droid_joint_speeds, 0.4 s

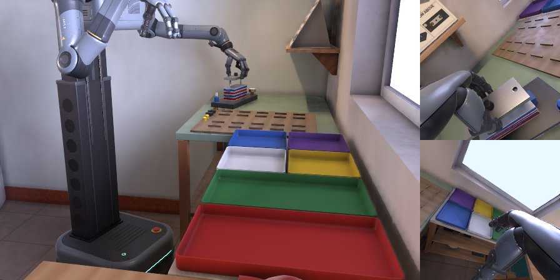R joints 11 18 -3 143 14 -115 20, 454 -246 1162, 0 0 -100, 100 0 0, 96, tips 17 -13 122, 29 106 123, 6 107 125, -18 107 121. L joints -38 43 27 113 64 -53 -16, 341 553 938, 0 -2 -100, -100 0 0, 50, tips 16 -13 124, 27 -79 125, 6 -80 124, -13 -42 57. Torso joints 787. Base. Camera 1195 -1297 1198, -46 85 -28, 88 47 0

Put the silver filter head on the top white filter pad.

[0.00, 0.00, 0.00, 0.00, 0.00, 0.00, 0.00, 0.00, 0.000, 0.000, 0.000, 0.000, 0.000, 0.000, 0.000, 0.000, 0.000, 0.000, 0.000, 0.000, 0.06, -0.04, -0.14, -0.13, -0.09, 0.10, -0.06, 0.63, 0.000, 0.000, 0.000, 0.000, 0.000, 0.000, 0.000, 0.000, 0.000, 0.000, 0.000, 0.000, 0.000, 0.000, 0.000, 0.000]
